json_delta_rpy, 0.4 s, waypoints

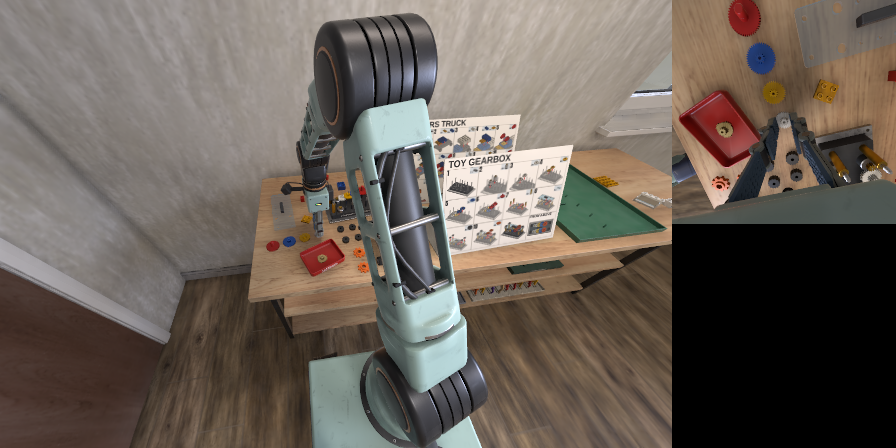R 499 115 33, 0 1 -100, 99 12 0, 22. Base. Head -8 48. Camera -2 124 604, 66 -9 -74, -14 -99 0

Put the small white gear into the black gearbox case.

{"arm": {"position": {"x": 0.9, "y": 0.0, "z": -5.5}}, "head": {"pan": 0.2, "tilt": -0.1}}
